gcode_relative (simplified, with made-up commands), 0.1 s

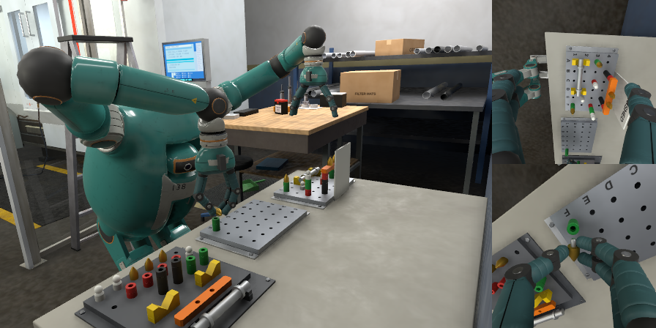R 417 -185 75, 0 -1 -100, 47 88 -1, 9, tips 0 -15 145, 12 11 146, -12 12 146. L 417 333 226, 0 0 -100, 100 -1 0, 126, tips 0 75 145, 12 -74 147, -12 -74 147. Base. Camera 908 -757 390, -56 78 -27, 82 57 -4

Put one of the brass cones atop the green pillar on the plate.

T1 G91 G1 X10.1 Y18.2 Z-4.5 A-0.1 B0.0 C-3.8 S0.0
